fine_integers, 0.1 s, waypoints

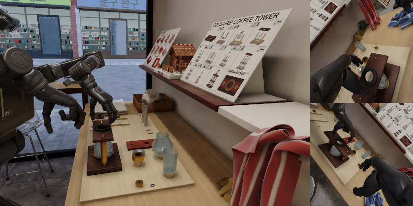R 362 -181 1034, 0 1 -100, 82 57 0, 63, tips 15 8 125, 24 85 126, 6 86 126, -10 40 66, -22 39 59. L 413 64 971, 1 3 -100, -94 34 0, 79, tips 15 0 125, 24 -94 126, 6 -94 126, -10 -40 66, -21 -39 59. Base. Camera 642 -770 1281, 0 96 -27, 100 1 2
36183,-18060,103369,-14492,-27832,-86,6254,1472,806,12469,2401,8540,12559,630,8580,12574,-971,3991,6574,-2162,3916,5904,41340,6386,97098,-17882,25506,240,7905,1489,26,12468,2400,-9368,12555,635,-9391,12553,-997,-4026,6608,-2100,-3914,5930,0,0,0

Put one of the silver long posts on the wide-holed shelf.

36184,-18074,103351,-14386,-27910,-112,6276,1480,737,12471,2398,8555,12560,626,8594,12576,-975,3988,6582,-2132,3919,5835,41721,7591,98997,-17892,25528,174,7693,1490,-67,12467,2400,-9170,12554,635,-9092,12553,-1009,-4070,6645,-2152,-3933,5916,-43,64,5
